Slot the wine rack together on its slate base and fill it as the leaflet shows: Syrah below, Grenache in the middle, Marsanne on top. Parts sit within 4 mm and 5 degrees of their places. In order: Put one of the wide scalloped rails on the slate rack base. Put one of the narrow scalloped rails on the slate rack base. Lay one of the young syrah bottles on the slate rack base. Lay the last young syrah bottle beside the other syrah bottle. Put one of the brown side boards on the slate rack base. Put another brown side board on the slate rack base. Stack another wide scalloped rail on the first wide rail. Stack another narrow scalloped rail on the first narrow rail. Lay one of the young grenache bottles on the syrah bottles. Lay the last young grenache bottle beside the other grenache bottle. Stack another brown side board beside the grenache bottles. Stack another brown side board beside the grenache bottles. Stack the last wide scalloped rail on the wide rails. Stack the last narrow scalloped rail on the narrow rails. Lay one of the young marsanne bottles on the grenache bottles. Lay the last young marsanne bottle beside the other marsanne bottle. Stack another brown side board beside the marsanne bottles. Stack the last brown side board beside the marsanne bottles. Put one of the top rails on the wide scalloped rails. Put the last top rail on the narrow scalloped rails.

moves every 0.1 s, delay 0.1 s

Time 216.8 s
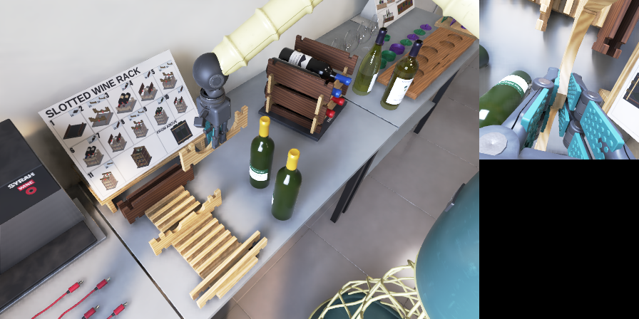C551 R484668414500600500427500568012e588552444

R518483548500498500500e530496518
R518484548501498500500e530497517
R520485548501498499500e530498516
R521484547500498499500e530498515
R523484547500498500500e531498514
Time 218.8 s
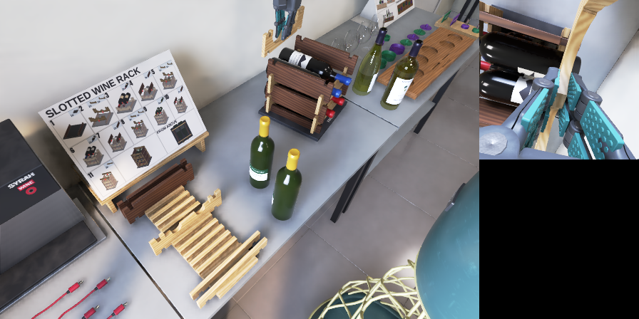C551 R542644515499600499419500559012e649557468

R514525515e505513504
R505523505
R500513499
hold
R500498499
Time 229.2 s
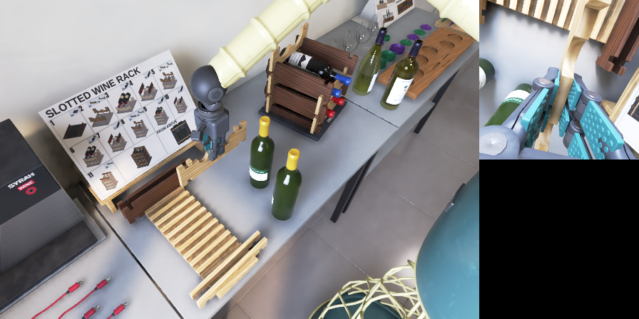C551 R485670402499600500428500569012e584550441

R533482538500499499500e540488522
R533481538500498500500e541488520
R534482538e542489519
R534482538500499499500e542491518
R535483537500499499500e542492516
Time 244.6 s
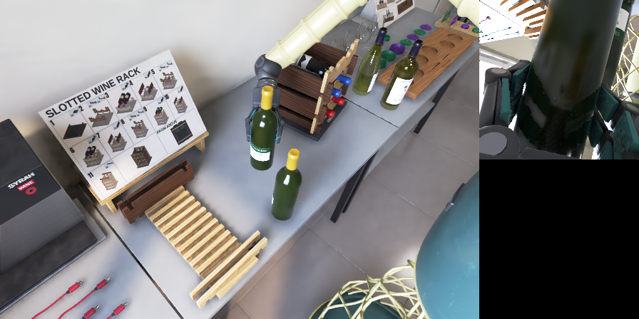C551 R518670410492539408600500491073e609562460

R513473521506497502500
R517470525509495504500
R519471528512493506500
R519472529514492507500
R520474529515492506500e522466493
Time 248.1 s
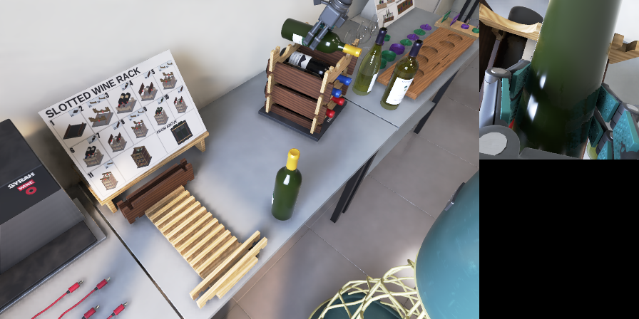C551 R570653518469592522559500581073e666523453

R500495498501500501500
R500496498
R500498499
R500500499
R500501499502500501500
R500501499
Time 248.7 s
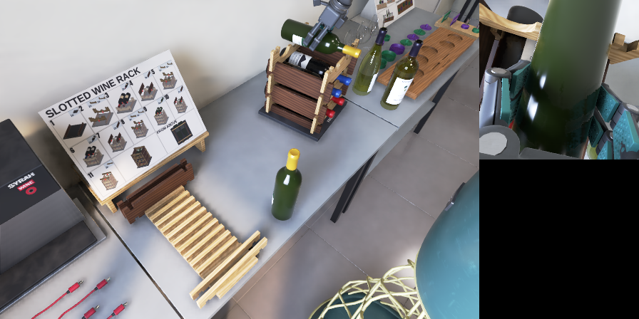C551 R570655518468592523559500581073e665524454

R501500498
R501500498
R501501499
R501501499
R501500498
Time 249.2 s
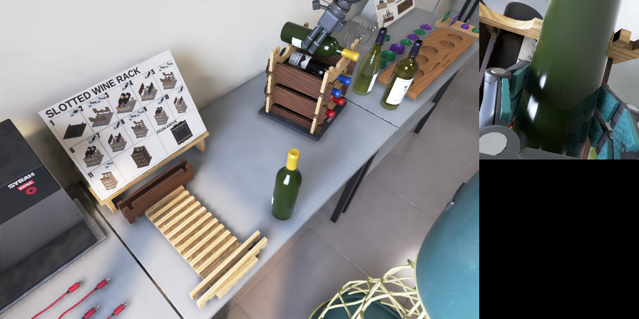C551 R570658519468592524559499581073e663525455

R501500498
R501500498
hold
hold
R501500499
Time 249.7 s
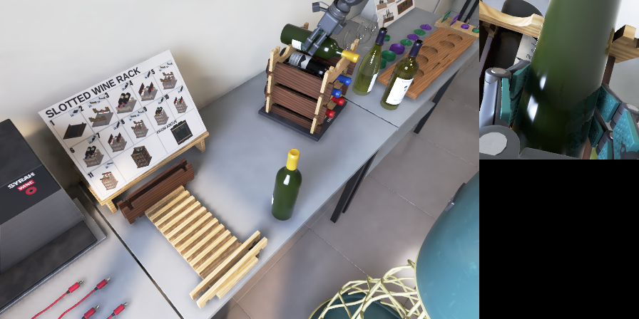C551 R570659519468592524559499581073e662525455

R500504500500500500514
R500504500500500500509
hold
hold
R500497498e505502501
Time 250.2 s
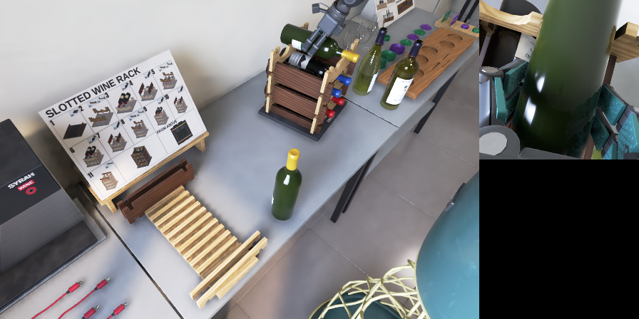C551 R570660519468592524559499581083e662526455

R504487495e511496497
R508475493
R510464489499500499500
R510460483498500498500
R502464472494501496500
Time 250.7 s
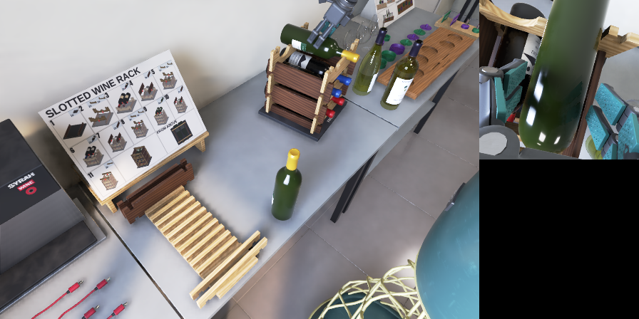C551 R575646514469592523559500581083e672518450

R493472463490503493517
R485483461487503491500e488491495
R482492462485503490500e481499501
R481499464484504489500e473503504
R480502465484504489500e469505506
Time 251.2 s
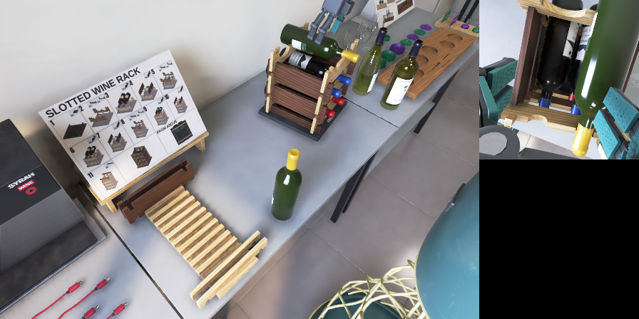C551 R569638496483598505564507577100e668513446

R479505465485504490500e467508507
R478507465485504490500e465511507
R479510466484504490500
R479511468484504490500
R480512468484504490500
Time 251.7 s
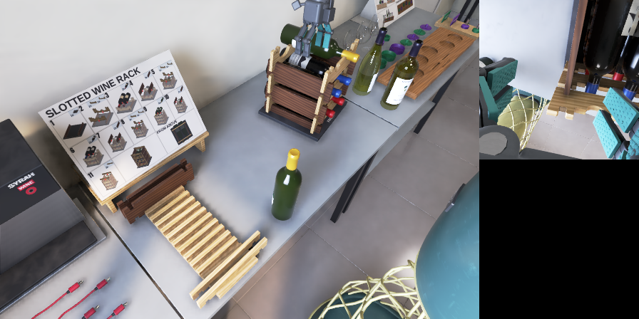C551 R557642476504597474573515567100e646519450

R480513467484504490500
R480514467485504490500e466523509
R481515467485504490500
R482516467485504490500
R483517468485504490500
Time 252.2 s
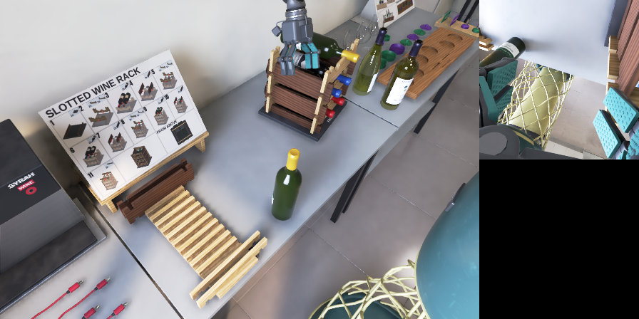C551 R547650458519583448581517556100e626530453

R484517468485504491500
R485518468485504491500
R486518468485504490500e475535507
R487519468484504490500e476537506
R487519469484504491500e477536504
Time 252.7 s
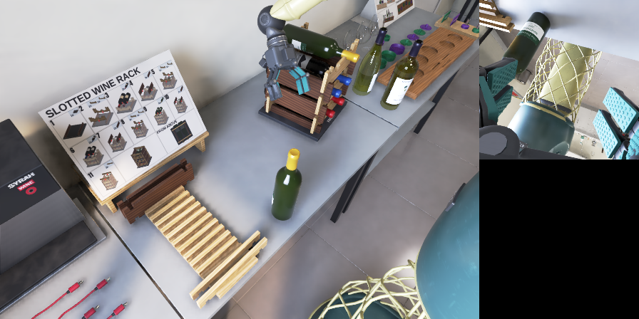C551 R538660440528560425588516545100e611548456

R488519468485505491500e478536503
R488519468485505490500e479537502
R489520468485504490500e479539501
R490521468485504490500e483540501
R492522469485504490500e484541500
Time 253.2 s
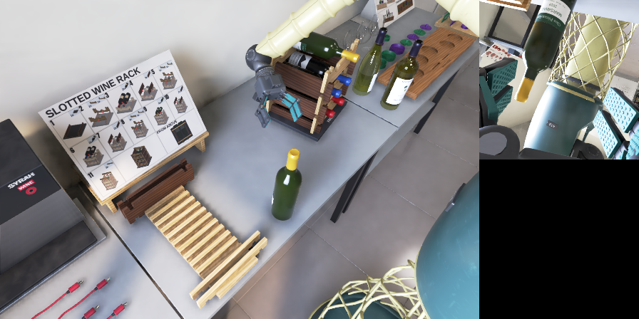C551 R532671422530531410593509535100e599569456

R494523469485505490500
R494524468486505491500
R495526468488504492500
R498526468490503493500
R501524473494502496500
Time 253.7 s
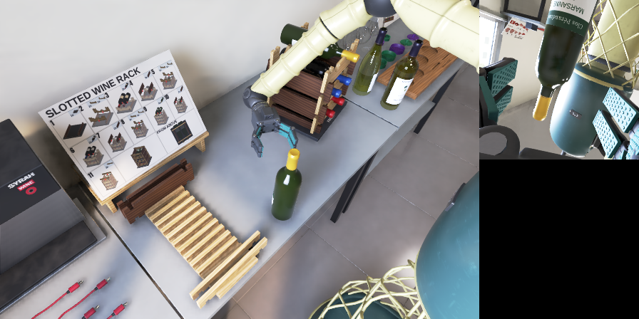C551 R529684405527503404596501527100e591590455

R503519480
R502510489499501500500
hold
R500500500
hold
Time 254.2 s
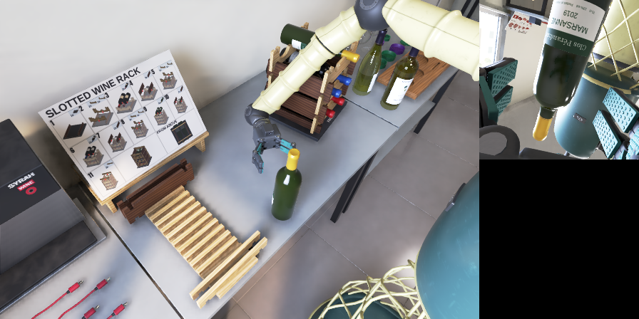C551 R530690400526500403597500526100e590595454

hold
hold
R500500500
R499501501
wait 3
R503502489
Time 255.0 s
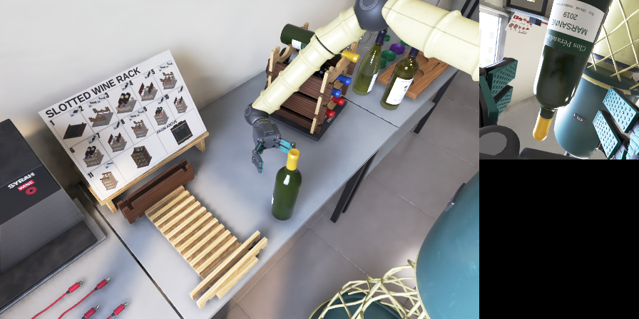C551 R530690400525500403597500525100e589595454

R506506478
R507508472
R507509470
R507508472
R506507476
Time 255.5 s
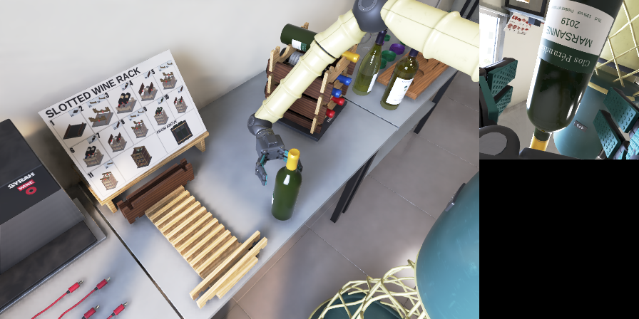C551 R533694387526500403597500526100e588596453

R505506482501500500500
R504504487
R502502493
hold
hold
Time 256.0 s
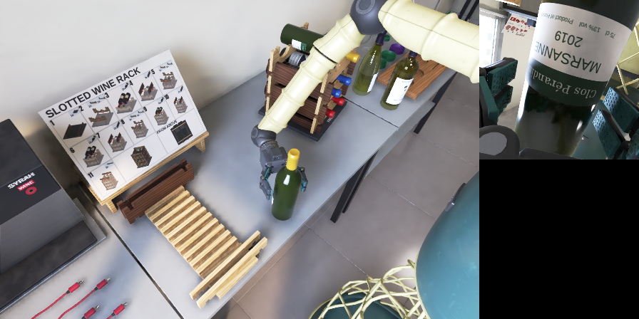C551 R535696379526500403597500526100e587597452

R500499500500500500460
R500499499500500500460
R500500499500500500460
R500500500500499500460
R500500500500500500490
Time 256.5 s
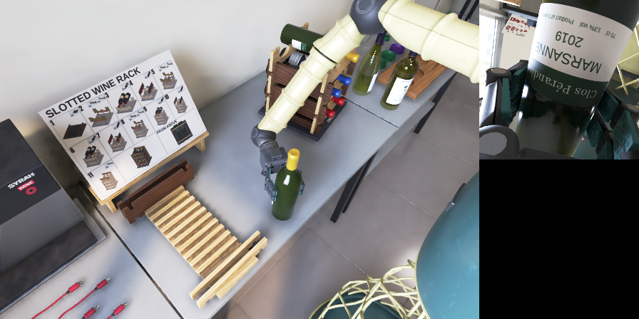C551 R535696379526500403597500526073e586597452

R500500500500500500490
R500500500500500500490
hold
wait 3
R499491499e503495504
R499481499
